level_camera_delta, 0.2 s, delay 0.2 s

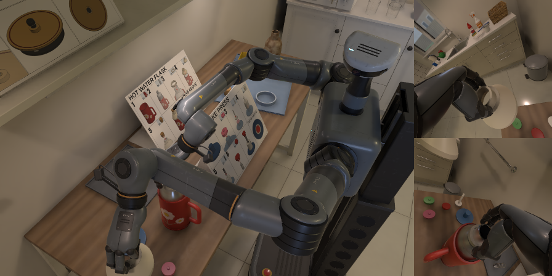R -111 831 637, 0 100 0, -97 0 -25, 58, tips 17 10 124, 27 86 125, 6 84 125, -13 42 57. L -188 726 345, 0 100 0, 17 0 99, 42, tips 17 -17 123, 26 -76 124, 6 -75 124, -14 -43 56. Base. Camera 1055, 0 71 71, 100 0 0

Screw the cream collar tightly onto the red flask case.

R506430522500507500523t500488500i501508500m500512500r500498509 L500499500500500500485t505461488i499522494m500516495r500500500 B500500500
